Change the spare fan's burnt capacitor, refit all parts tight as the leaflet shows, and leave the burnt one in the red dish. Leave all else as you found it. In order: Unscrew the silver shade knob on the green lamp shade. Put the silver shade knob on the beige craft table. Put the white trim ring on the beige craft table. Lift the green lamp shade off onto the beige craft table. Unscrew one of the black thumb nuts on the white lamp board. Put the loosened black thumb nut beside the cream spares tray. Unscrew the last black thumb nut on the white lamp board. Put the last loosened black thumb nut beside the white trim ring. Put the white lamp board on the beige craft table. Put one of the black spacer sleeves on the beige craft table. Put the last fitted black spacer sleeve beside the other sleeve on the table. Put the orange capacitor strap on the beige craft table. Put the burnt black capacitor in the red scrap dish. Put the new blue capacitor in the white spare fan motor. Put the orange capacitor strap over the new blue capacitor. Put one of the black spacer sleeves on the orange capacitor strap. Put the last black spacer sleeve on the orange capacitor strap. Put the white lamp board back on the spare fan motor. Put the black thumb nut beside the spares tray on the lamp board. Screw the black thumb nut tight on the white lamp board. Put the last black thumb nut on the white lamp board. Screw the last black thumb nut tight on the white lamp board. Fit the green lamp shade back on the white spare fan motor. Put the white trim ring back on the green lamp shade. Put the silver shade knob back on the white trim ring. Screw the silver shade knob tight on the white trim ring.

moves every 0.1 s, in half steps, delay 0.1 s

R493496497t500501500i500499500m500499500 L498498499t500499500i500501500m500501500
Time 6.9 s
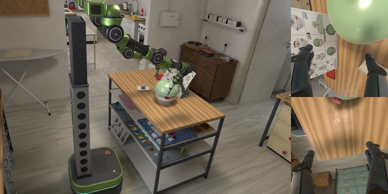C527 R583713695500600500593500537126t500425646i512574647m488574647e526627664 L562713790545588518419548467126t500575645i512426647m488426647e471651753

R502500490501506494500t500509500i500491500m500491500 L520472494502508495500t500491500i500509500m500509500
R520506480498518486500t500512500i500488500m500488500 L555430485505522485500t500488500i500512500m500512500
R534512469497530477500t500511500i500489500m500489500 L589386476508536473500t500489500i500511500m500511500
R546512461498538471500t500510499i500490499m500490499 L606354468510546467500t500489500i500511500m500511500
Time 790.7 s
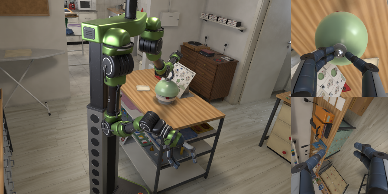C527 R558673444552578466427562530072t500455645i512544647m488544647e469687522 L570707758507600499401507514027t500523645i512478646m488479647e546659679

L499498499500502500500t500496500m500505500
Lt500496500i500504500m500505500
L499498499500504500500t500496500i500504500
L499498499501504499500t500501500
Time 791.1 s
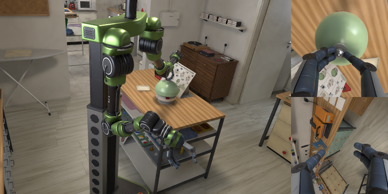C527 R558673444552578465427562530072t500455645i512544647m488544647e469687522 L571707758507600499401507515018t500518645i512483646m488484647e546659679

L499500499501512499500t500494498i500503499m500505498
L499500499501548499500t500482492i500512495m500514494
L497500500500590500500t500472485i500519491m500521490
L500498500500624500500t500475486i500518492
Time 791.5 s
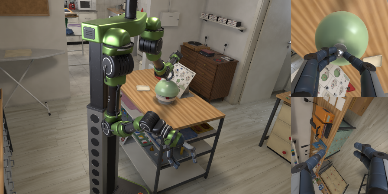C527 R558673444552578465427562530072t500455645i512544647m488544647e469687522 L571708758507600498404507528013t500516645i512485645m488486646e545661678

L500498500500640500500t500476488i500517493m500519492
L500496500501646501500t500476488i500518492m500520491
L501496499503648500500m500521491
L500496497503648500500
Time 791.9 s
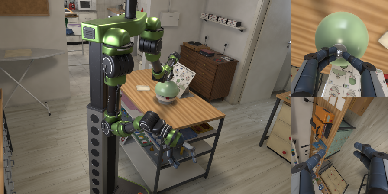C527 R558673444552578465427562530072t500455645i512544647m488544647e469687522 L571708759504600492448508585012t500515644i512486645m488486646e542667672

L500496497504640498500
L499496499504604498500
hold
hold
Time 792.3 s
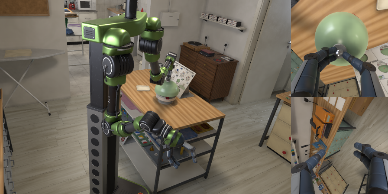C527 R558673444552578465427562530072t500455645i512544647m488544647e469687522 L571708758498600493514508599012t500515644i512486645m488487646e537671668

hold
Lm500519491
hold
Lt500482492i500513495m500515494
Lt500494498i500505499m500505499
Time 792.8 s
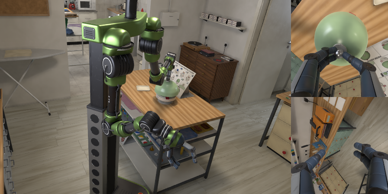C527 R558673444552578465427562530072t500455645i512544647m488544647e469687522 L571708758498600493520507598012t500515644i512486645m488487646e536672667

L497496497500490500500t500501500i500499500m500499500
L496498499500452500500t500502500i500498500m500498500
L494498497500410500500t500503500i500497500m500497500
L494498497500376500500i500497500
L496498499500360500500m500498500
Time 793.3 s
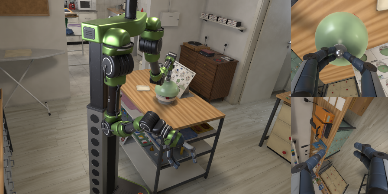C527 R558673444552578466427562530072t500455645i512544647m488544647e469687522 L571708758500600493501507600018t500519644i512483646m488484646e537671668

L497498500501354501500
L497496500501352501500t500500499
L496496499501350501500i500499500m500497500
L496496499500358503500t500501500
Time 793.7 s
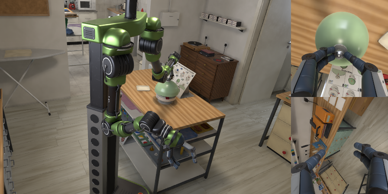C527 R558673444552578466427562530072t500455645i512544647m488544647e469687522 L571708758506600494431508572021t500520644i512481646m488482647e542667672

L496496499500396503500i500499500
L496496499500440503500t500501501i500499500
Lt500501501i500498501m500499500
Lt500501501
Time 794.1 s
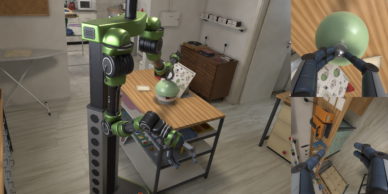C527 R558673444552578466427562530072t500455645i512544647m488544647e469687522 L571708758507600499402507518024t500521644i512480646m488480647e546660679

Lt500501501m500499500
hold
Lt500497500i500504500m500504500
Lt500495500i500505500m500505500
L499498499500502500500t500495500i500505500m500505500
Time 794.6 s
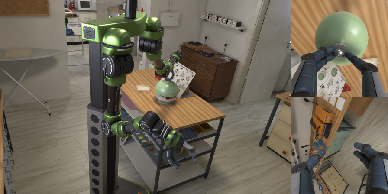C527 R558673444552578466427562530072t500455645i512544647m488544647e469687522 L571707758507600499401507514025t500522646i512479647m488479647e546660679

L499498499500504500500t500495500i500505500m500505500
Lt500497499i500503499m500502499
L499498499500504500500t500488494i500509496m500509496
L497498500500512500500t500480489i500515493m500515493
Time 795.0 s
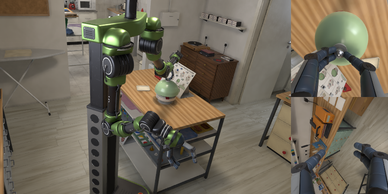C527 R558673444552578466427562530072t500455645i512544647m488544647e469687522 L571707758507600499401507515016t500518646i512484647m488484647e546660679

L497498500500548500500t500480490i500515494m500515494
L499496501501590499500t500478489i500517493m500516493
L500496500501622499500t500476488i500520491m500519492
L500496500501640499500t500475487
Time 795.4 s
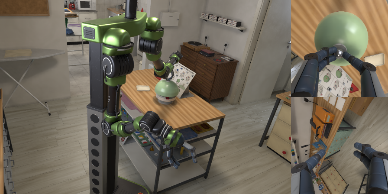C527 R558673444552578465427562530072t500455645i512544647m488544647e469688522 L571708758507600497407507535012t500515644i512486646m488486645e545662677

L500496500503646500500
L500496500503648500500
L500494497503648500500
L500494497503640500500
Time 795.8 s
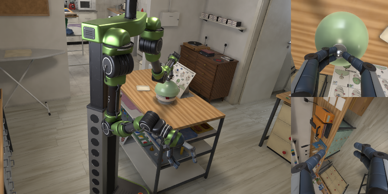C527 R558673444552578465427562530072t500455645i512544647m488544647e469687522 L571708758503600492457508590012t500515644i512486646m488486645e540669670

L499494499504604498500
Lt500476488i500519491m500517492
hold
hold
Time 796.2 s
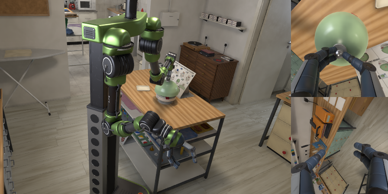C527 R558673444552578465427562530072t500455645i512544647m488544647e469688522 L572708758498600493516507598012t500515644i512485646m488487645e536672667

hold
hold
Lt500482492i500516493m500512495
L494496497499490499500t500494498i500506498m500504499
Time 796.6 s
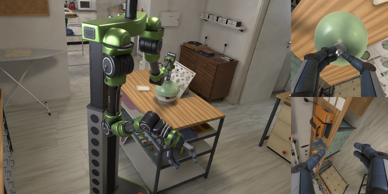C527 R558673444552578465427561530072t500455645i512544647m488544647e469687522 L572708758499600494520507598012t500515644i512485646m488487645e536672667

L494496497497452500500t500501500i500499500m500499500
L494496497497408500500t500502500i500498500m500498500
L493498499499376501500t500502500i500497500m500497500
L494498497501358501500t500502500i500497500
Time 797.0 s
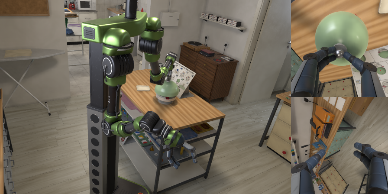C527 R558673444552578466427562530072t500455645i512544647m488544647e469687522 L571707758501600492492508599017t500519644i512483646m488485646e537671668

L494498497501354501500t500501499m500499499
L496496499501352501500
L496496499501350501500
L496496499500358503500
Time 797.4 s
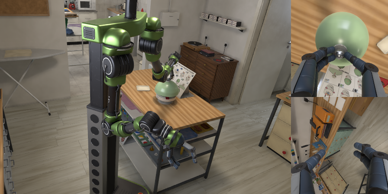C527 R558673444552578466427562530072t500455645i512544647m488544647e469687522 L571708758507600494424509564021t500520644i512481646m488483645e542667672

L494496500502396504500
L494496500500440503500
Lt500500501i500499500m500498501
hold
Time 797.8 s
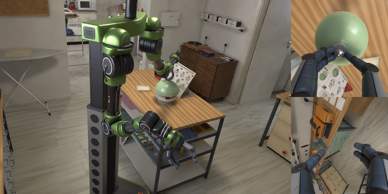C527 R558673444552578465427562530072t500455645i512544647m488544647e469687522 L571708758507600499402507516021t500520643i512481646m488483645e545660678

hold
Lt500501500i500499500m500498500
Lt500499501i500503500m500502501
Lt500498501i500504500m500503501
L499500499500502500500t500497501
L499498499500504500500t500496500i500504500m500504500
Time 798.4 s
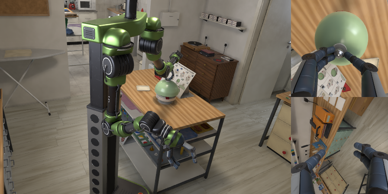C527 R558673444552578465427562530072t500455645i512544647m488544647e469687522 L570707758507600499401507514020t500520645i512482646m488483647e546659679

Lt500495498i500503499m500504498
L499498499500504500500t500484493i500512496m500513495
L499498499500512500500t500474486i500520491m500521490
L499498499500548500500i500520491
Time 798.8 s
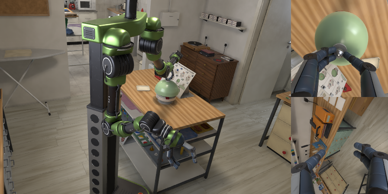C527 R558673444552578465427562530072t500455645i512544647m488544647e469687522 L570708758507600499401507516015t500517645i512484646m488485646e546660679

L499496499501588499500t500475487m500520491
L500496500501620499500t500478489i500518492m500517493
L500496500501630499500t500477489i500519492m500517493
L499496499501600501500t500476488i500520491m500517492
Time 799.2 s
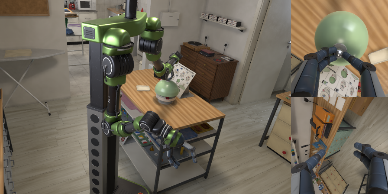C527 R558673444552578465427562530072t500455645i512544647m488544647e469688522 L571708759507600496413508549012t500515644i512485646m488488645e544664675

Li500522490m500514494
L493496493501526501500t500478489m500510495
Lt500479490m500507497
hold
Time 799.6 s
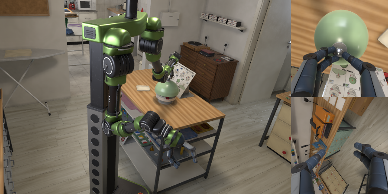C527 R558673444552578465427561530072t500455645i512544647m488544647e469687522 L572708759504600494441507581009t500514643i512483646m488493644e542667671

hold
Lt500481491i500523490m500505497
hold
Lt500486494i500518493m500504498
